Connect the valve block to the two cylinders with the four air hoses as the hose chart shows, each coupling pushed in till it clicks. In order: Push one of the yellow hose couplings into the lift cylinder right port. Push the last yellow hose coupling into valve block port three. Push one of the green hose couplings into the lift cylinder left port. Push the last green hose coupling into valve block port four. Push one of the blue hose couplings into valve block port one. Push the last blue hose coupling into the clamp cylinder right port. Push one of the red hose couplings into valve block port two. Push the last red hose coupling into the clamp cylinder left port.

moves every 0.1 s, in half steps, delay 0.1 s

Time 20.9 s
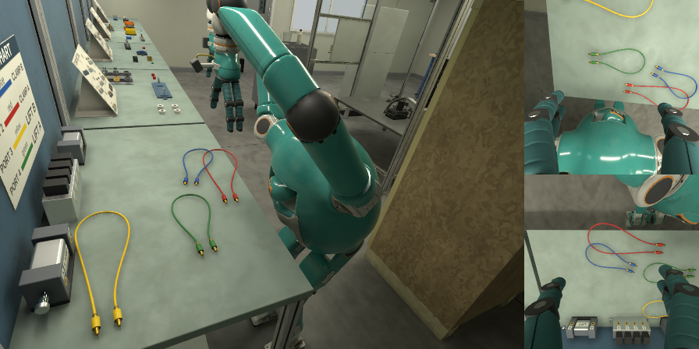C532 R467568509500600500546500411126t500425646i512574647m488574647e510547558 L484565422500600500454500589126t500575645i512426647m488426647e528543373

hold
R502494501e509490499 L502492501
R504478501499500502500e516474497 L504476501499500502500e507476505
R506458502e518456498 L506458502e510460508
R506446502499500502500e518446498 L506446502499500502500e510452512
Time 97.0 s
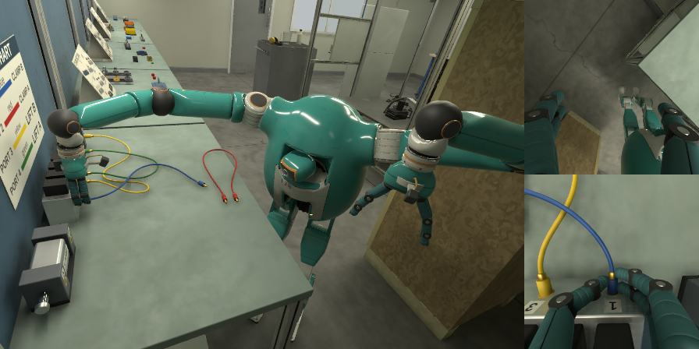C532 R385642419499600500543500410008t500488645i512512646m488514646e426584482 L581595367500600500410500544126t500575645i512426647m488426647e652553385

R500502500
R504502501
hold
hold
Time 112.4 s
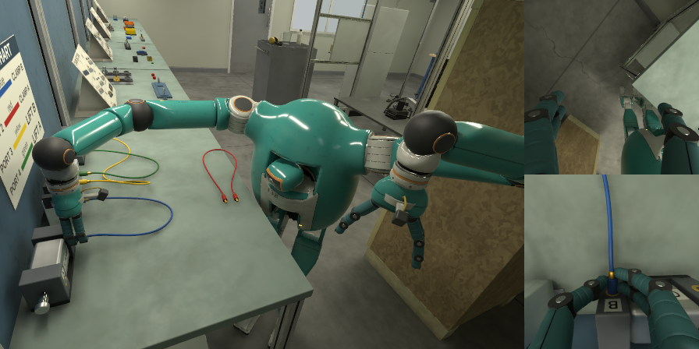C532 R401641382501600500542500409008t500488645i512511646m488514647e417588455 L569595351500600500410500544126t500575645i512426647m488426647e640553370

R502500501
R503500503e498492506
R503500503
hold
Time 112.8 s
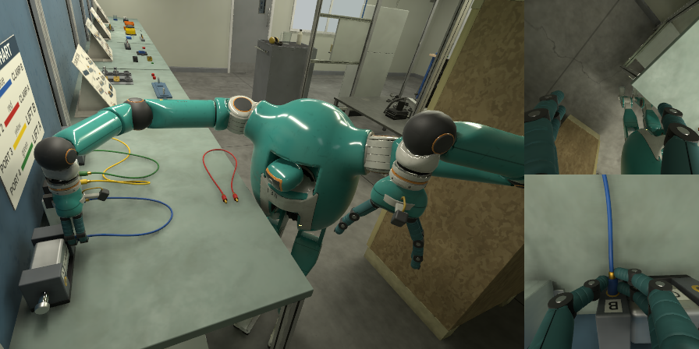C532 R401642383500600500542500409008t500488645i512511646m488514647e416587456 L569595351500600500410500544126t500575645i512426647m488426647e640553370

hold
R502500501t500519490i500485493m500484493
Rt500508496i500495497m500493497
Rt500495500i500506500m500503499
R502496501t500490501i500509501m500507500
R506480502t500490501i500510501m500507500
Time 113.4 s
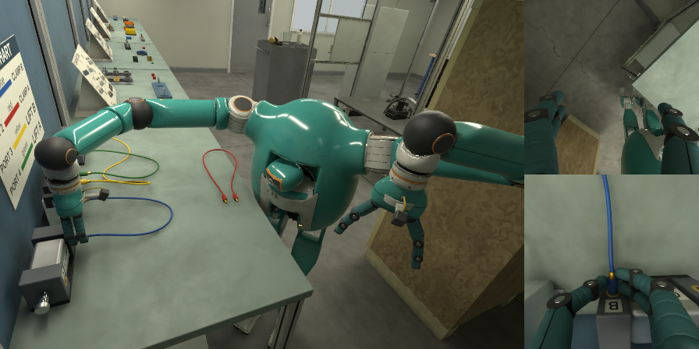C532 R401642383500600500542500409012t500486645i512514646m488516646e416586456 L569595351500600500410500544126t500575645i512426647m488426647e640553370

R515464505500498500500i500506501
R544456514500490500500t500498500m500502500
R575460521500478500500
R597476527500466500500
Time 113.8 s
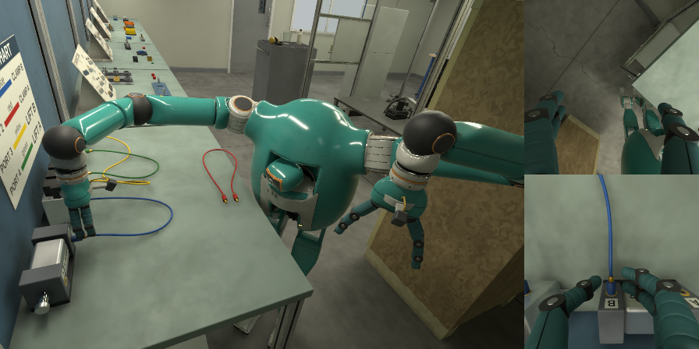C532 R408634385500600500547500412027t500477646i512521647m488522647e416584458 L569595351500600500410500544126t500575645i512426647m488426647e640553370

R607496528501456498500
R607506528501450498500
R605508527501446498500e498498506
R604508525501444498500e501496498
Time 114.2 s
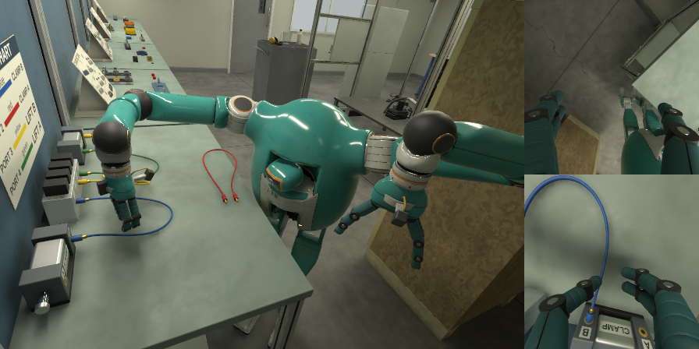C532 R430633391500600500573500432027t500478645i512521647m488522647e414583464 L569595351500600500410500544126t500575645i512426647m488426647e640553370

R602506524501442498500
R599504525501442498500
R599508527503442499500
R599506527501444498500
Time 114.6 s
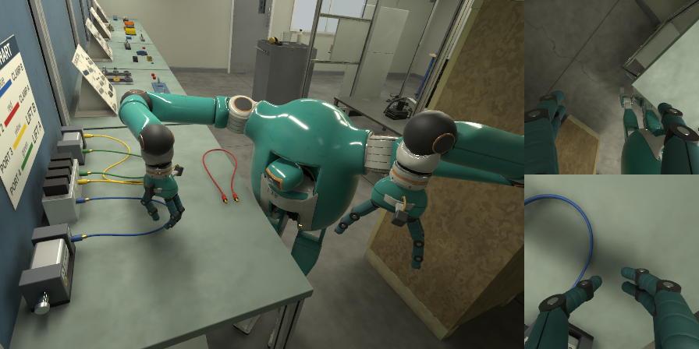C532 R452634397500600500595500469027t500478645i512521647m488522647e415583462 L569595351500600500410500544126t500575645i512426647m488426647e640553370

R601506526501444498500
R603506527501446498500
R605506527501448498500
R605504527501454498500
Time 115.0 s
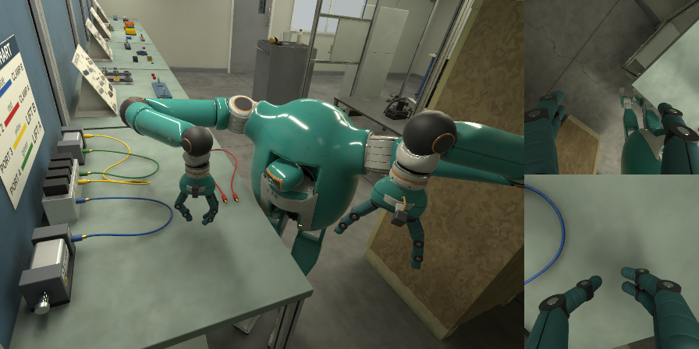C532 R474635403501600500600499510027t500478645i512521647m488522647e417585454 L569595351500600500410500544126t500575645i512426647m488426647e640553370

R599504525500460500500e534504429
R578504520500472500500
R553504513501484498500
R527502508
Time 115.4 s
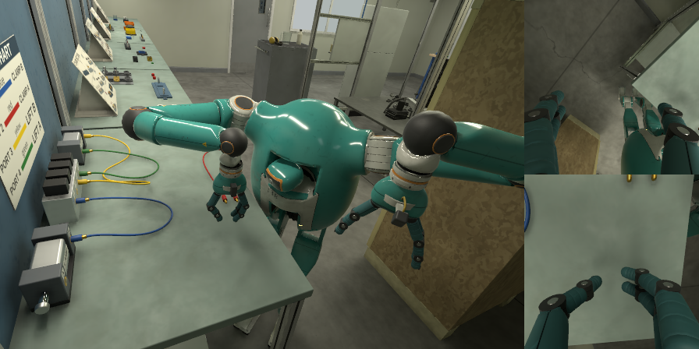C532 R493636408500600500594500535027t500478645i512521647m488522647e424587440 L569595351500600500410500544126t500575645i512426647m488426647e640553370

hold
R500500500500500500500
hold
B499500500
B495496500
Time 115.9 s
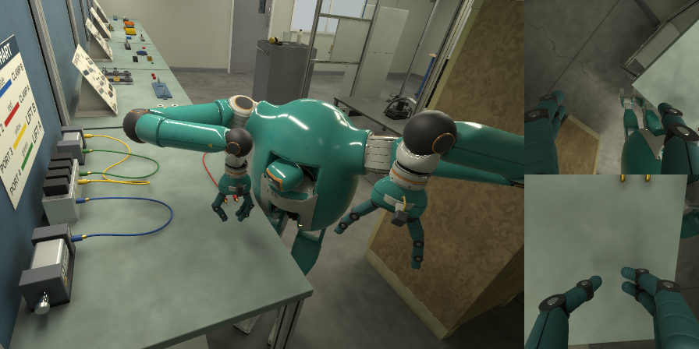C532 R495637409501600501593499537027t500478645i512521647m488522647e426587437 L569595351500600500410500544126t500575645i512426647m488426647e640553370

B487489500
B477482500
B469475500
B463470500
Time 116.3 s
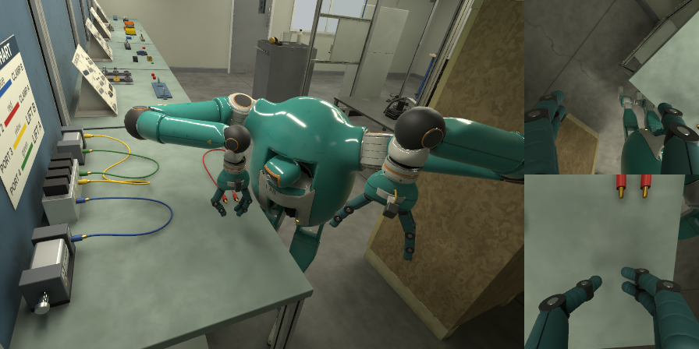C532 R494637417501600501593499537027t500478645i512521647m488522647e425587443 L567595359500600500410500544126t500575645i512426647m488426647e638554376

B460468500
B460468500
B461468500
B465472500
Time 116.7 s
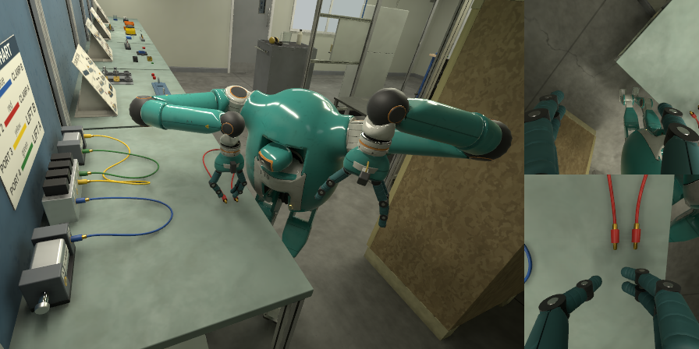C532 R489637439501600501593499537027t500478645i512521647m488522647e420587464 L562595381500600500410500544126t500575645i512426647m488426647e634553397

B471477500
B479483500
B489490500
hold
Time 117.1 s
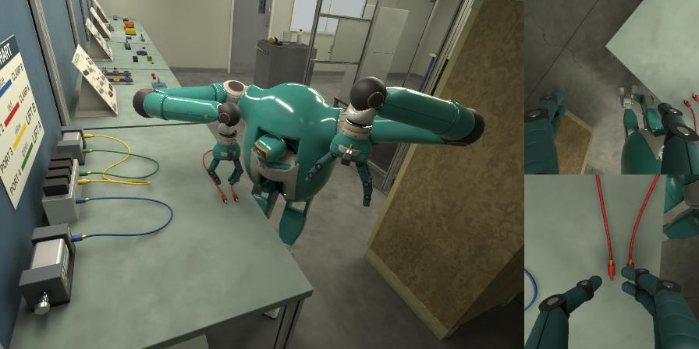C532 R485636453501600500593499537027t500478645i512521647m488522647e416587480 L559595395500600499410501544126t500575645i512426647m488426647e630553413

hold
hold
hold
hold
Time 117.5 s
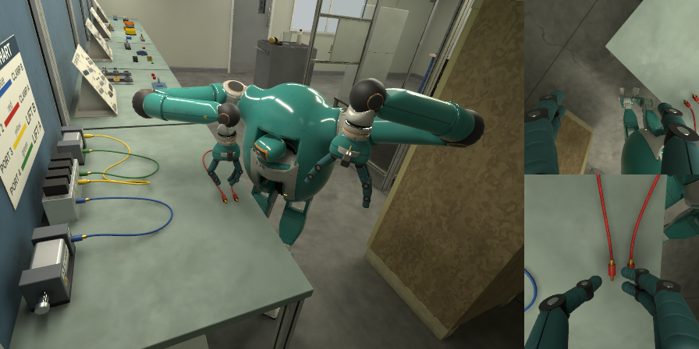C532 R485637453501600501593499537027t500478645i512521647m488522647e416587481 L559595395500600500410500544126t500575645i512426647m488426647e629553414

hold
hold
hold
hold
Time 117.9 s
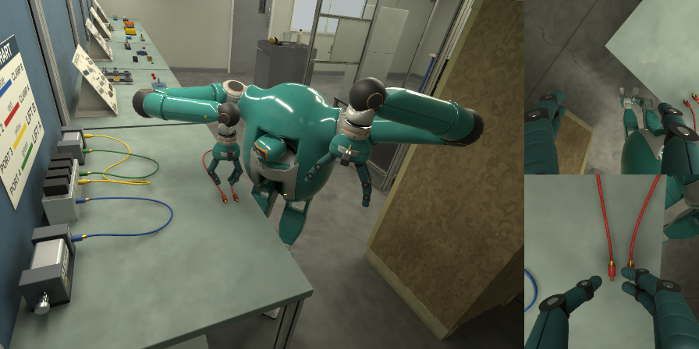C532 R485637453501600501593499537027t500478645i512521647m488522647e416587481 L559595395500600500410500544126t500575645i512426647m488426647e629553414

hold
R498518499500502500500
R499538497
R499556497500504500500
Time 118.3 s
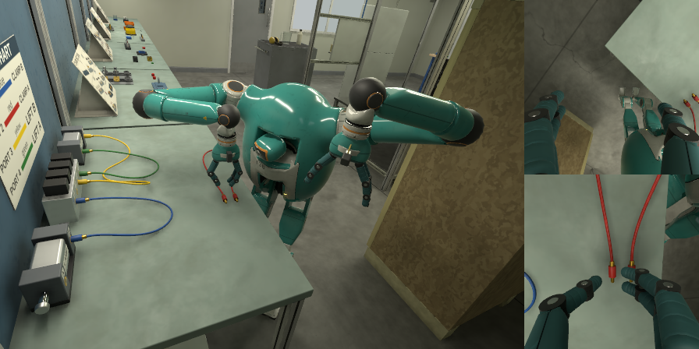C532 R485639453501600501593499536027t500478645i512521647m488522647e416588482 L559595396500600500410500544126t500575645i512426647m488426647e629553414

R499562497
R499552497
R501536498
R500518500
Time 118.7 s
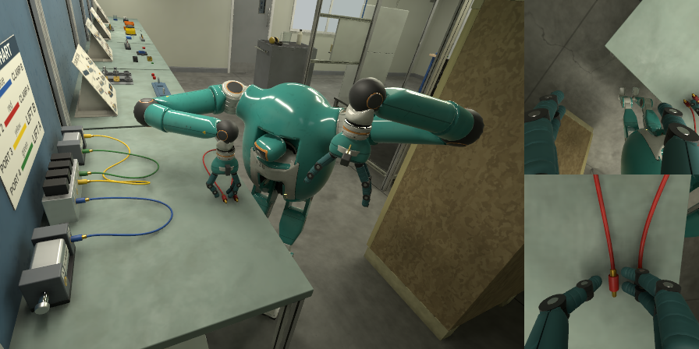C532 R485650453501600501594499534027t500478645i512521647m488522647e416595482 L559595396500600500410500544126t500575645i512426647m488426647e629553414

R499506502499502502500
hold
R500502500500500500500
hold
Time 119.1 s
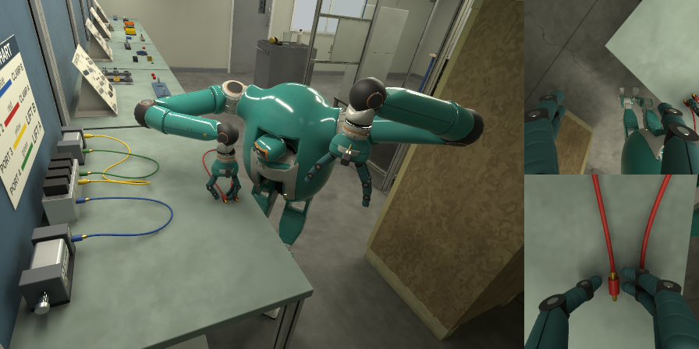C532 R485652453500600500594500534027t500478645i512521647m488522647e416597482 L559595396500600500410500544126t500575645i512426647m488426647e629553414

hold
Rt500504500i500496500m500496500
Rt500505500i500495500m500495500
Rt500505500
Rt500505500i500495500m500495500
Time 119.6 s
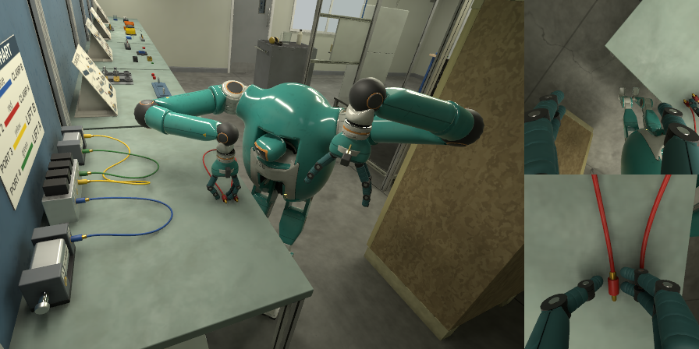C532 R485652453500600501594500534024t500479645i512520647m488520647e416597482 L559595396500600500410500544126t500575645i512426647m488426647e629553414

Rt500505500i500495500m500495500
Rt500505500i500495500m500495500
Rt500502500i500495500m500499500
Rt500499500i500495500
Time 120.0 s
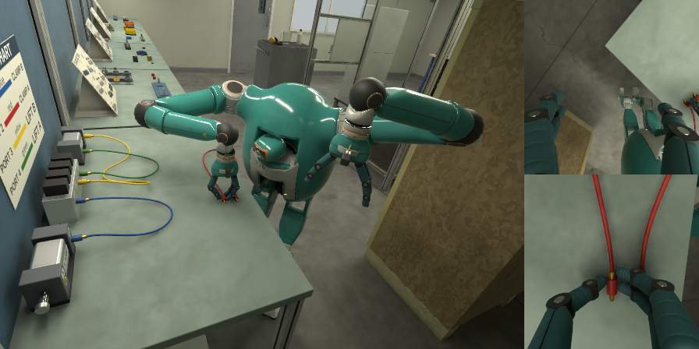C532 R485652453500600500594500534012t500485646i512514647m488515647e416597482 L559595396500600500410500544126t500575645i512426647m488426647e629553414

Rt500509496i500494497m500493497
Rt500517492i500489495m500486495
Rt500524488i500484492m500481492
hold
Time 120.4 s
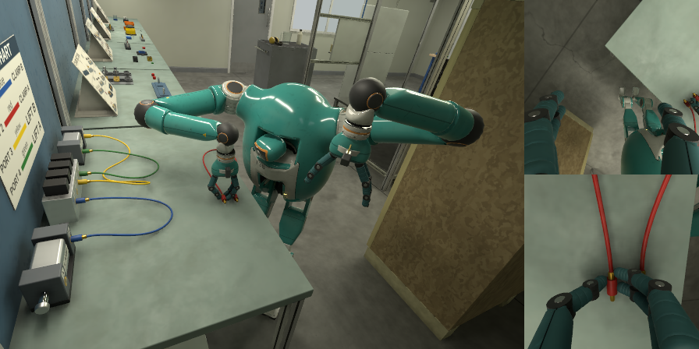C532 R485652453500600500594500534009t500486645i512511646m488514646e416597482 L559595396500600500410500544126t500575645i512426647m488426647e629553414

Ri500484492
R500500500
hold
R498496499
R496480499
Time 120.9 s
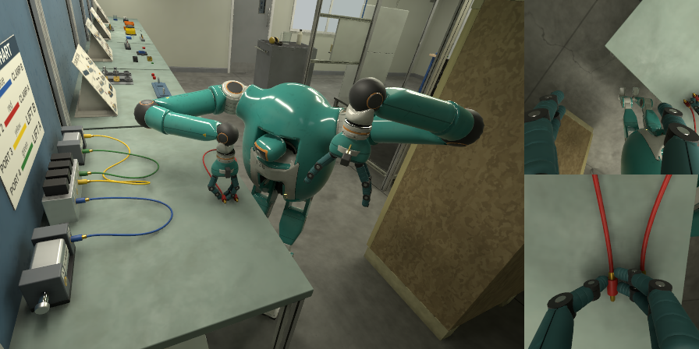C532 R485652453500600500594500534008t500487645i512511646m488514646e416597482 L559595396500600500410500544126t500575645i512426647m488426647e629553414

R492458499500502500500
R477432498500510500500
R460414494500520500500
R429426489500532500500
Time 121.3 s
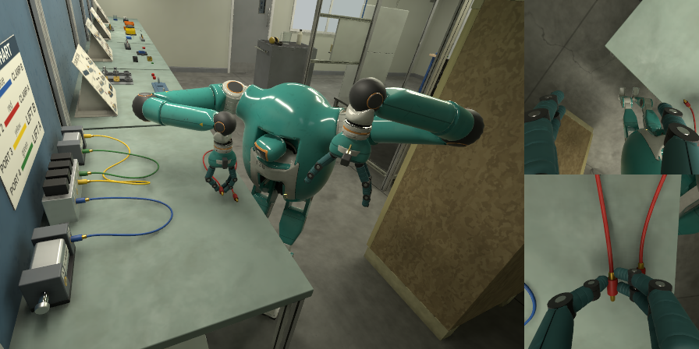C532 R481641452500600500596500529008t500487645i512511646m488514646e414591484 L559595396500600500410500544126t500575645i512426647m488426647e629553414

R404450484500542500500
R390476481500548500500
R388494481500552500500
R390504481502554501500
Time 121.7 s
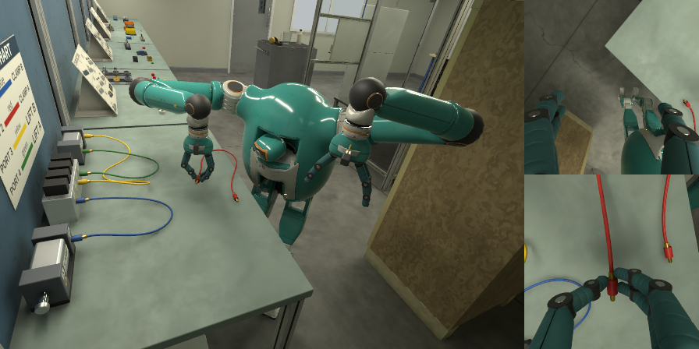C532 R461632449501600500600499498008t500487645i512511646m488514646e407583498 L559595396500600500410500544126t500575645i512426647m488426647e629553414

R392504482502556501500e487484553
R391502484499558502500e489488547
R391502484499556502500e492492540
R389504483500556500500
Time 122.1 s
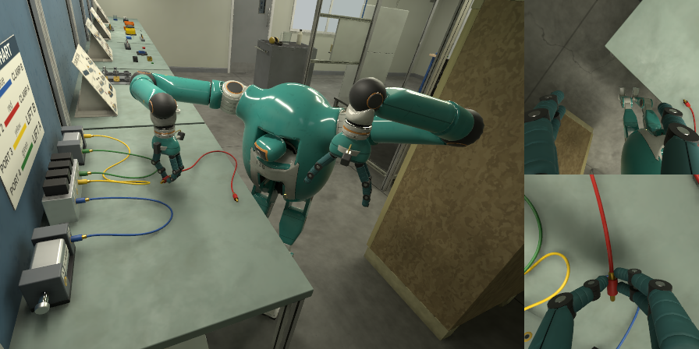C532 R437633445501600500590499457008t500487645i512511646m488514646e404581510 L559595396500600500410500544126t500575645i512426647m488426647e629554414

R388502481499556502500
R390510481499552502500
R388512481499550502500
R389516479500544500500
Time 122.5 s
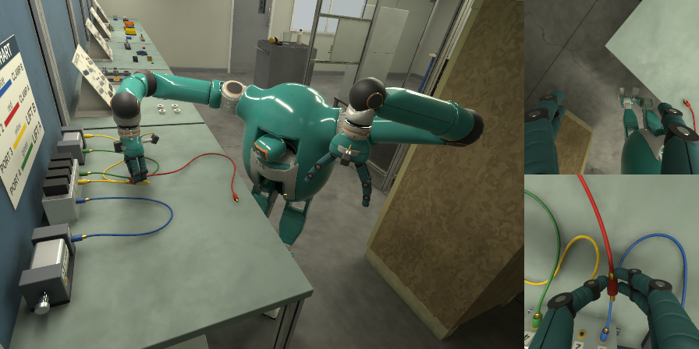C532 R416633441501600500569499428008t500487645i512511646m488514646e403581514 L559595396500600500410500544126t500575645i512426647m488426647e629554414

R395520479500538500500
R412524479499526502500
R429526479499516504500
R452522480499508502500
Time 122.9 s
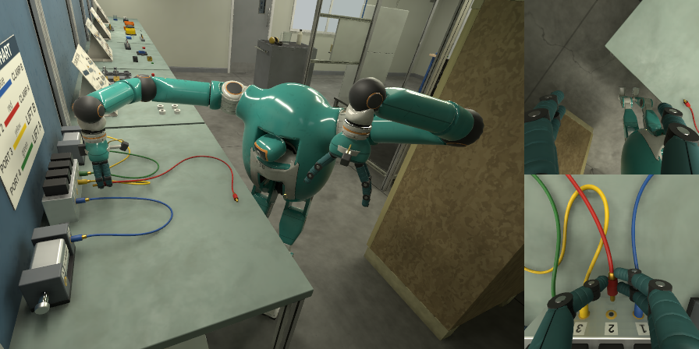C532 R392638436502600500545499411008t500487645i512511646m488514646e404584510 L559595396500600500410500544126t500575645i512426647m488426647e629554414

R469516485
R486508493
hold
hold
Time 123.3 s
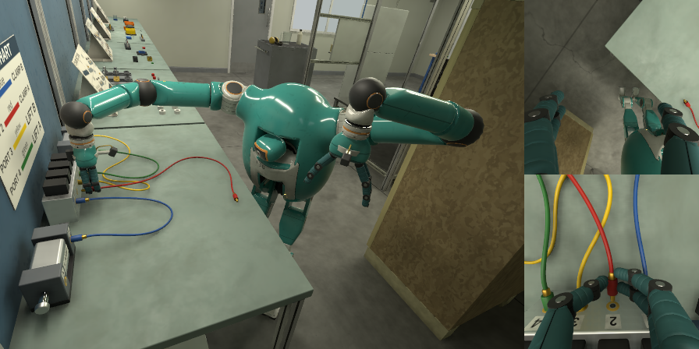C532 R386641433501600500543499410008t500487645i512511646m488514646e405587505 L559595396500600500410500544126t500575645i512426647m488426647e629554414

hold
hold
R492502497499500502500
R487502495499500504500
R487500495
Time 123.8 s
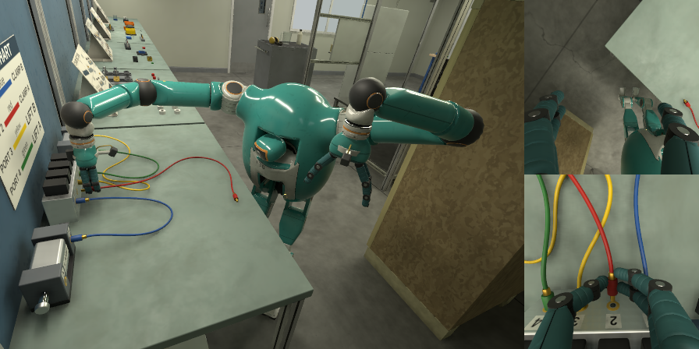C532 R385641433500600500543500410008t500487645i512511646m488514646e405587505 L559595396500600500410500544126t500575645i512426647m488426647e629554414

R489500494
R491500495
R493500495
R496500499
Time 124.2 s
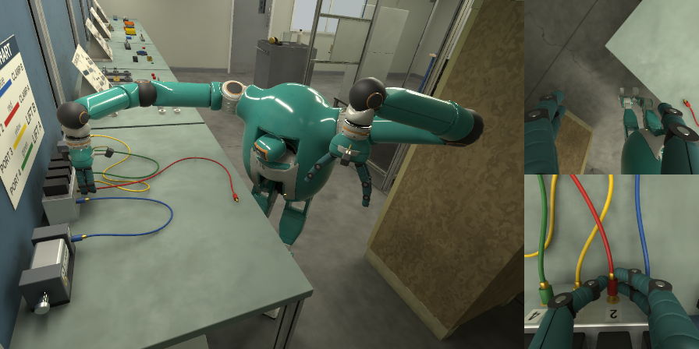C532 R383641432499600499543500410008t500487645i512511646m488514646e405587504 L559595396500600500410500544126t500575645i512426647m488426647e629554414

hold
hold
R492500497
R489500496
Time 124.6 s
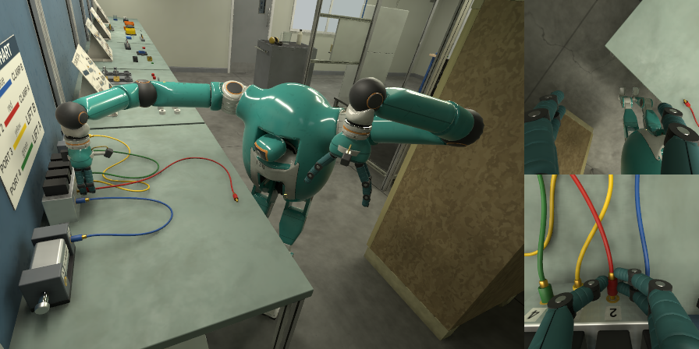C532 R382641432500600499543500410008t500487645i512511646m488514646e405587503 L559595396500600500410500544126t500575645i512426647m488426647e629554414

R485500495
R485500495
R483498494499502502500
R481500493
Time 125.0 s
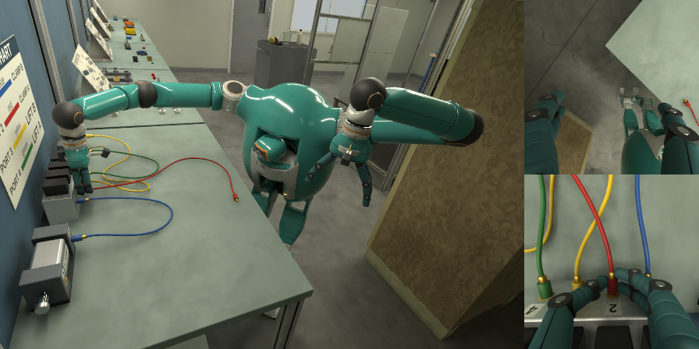C532 R381641431500600500543500410008t500487645i512511646m488514646e406587502 L559595396500600500410500544126t500575645i512426647m488426647e629554414

R481500493
hold
hold
R492500497
R497498501
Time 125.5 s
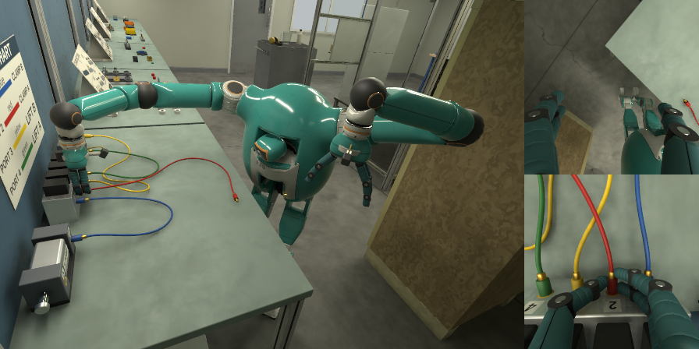C532 R380641430500600500543500410008t500487645i512511646m488513646e406587500 L559595396500600500410500544126t500575645i512426647m488426647e629554414

R501498503
R503498503
R504498501
R504500501
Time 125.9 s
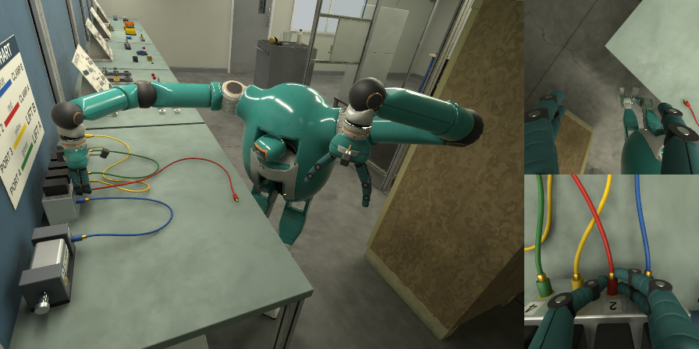C532 R380641431499600499543500410008t500487645i512511646m488514646e406587502 L558595395500600500410500544126t500575645i512426647m488426647e629554414

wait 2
Rt500519490i500486494m500484493
R502498501t500508496i500495498m500493497
Rt500495500i500506500m500503499
R504496501t500491501i500510501m500507500
R508482503t500490501i500510501m500507500e499484504
R515466505500498500500i500507501
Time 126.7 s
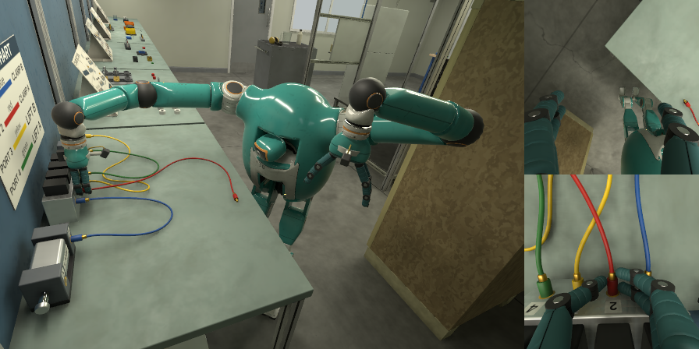C532 R380641431499600499543500410015t500484645i512515646m488516646e406587502 L559595396500600500410500544126t500575645i512426647m488426647e629554414

R541456511500492500500t500497500i500502500m500502500
R571458515500482500500
R592474521500472500500t500501500
R604494523501464498500
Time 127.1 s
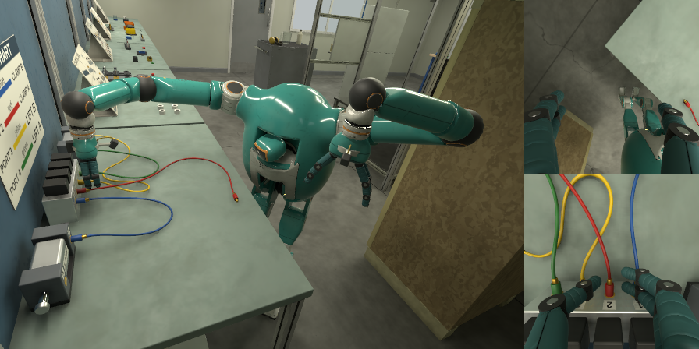C532 R389633433499600499549500413027t500477645i512521647m488521646e404582507 L559595396500600500410500544126t500575645i512426647m488426647e629554414

R609506522501458498500
R608508520501454498500
R607506522501452496500
R607508522501450496500e501498498
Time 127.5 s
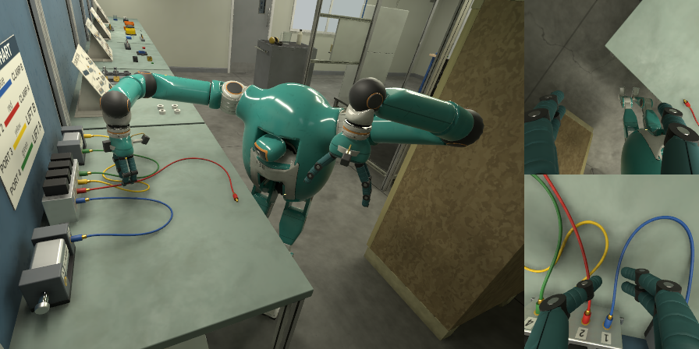C532 R409633437499600499569500428026t500478646i512521647m488521646e403582513 L559595396500600500410500544126t500575645i512426647m488426647e629554414

R606506519501448498500e503494492
R604506519501448498500e504500482
R604506519501448498500
R604508519501448498500
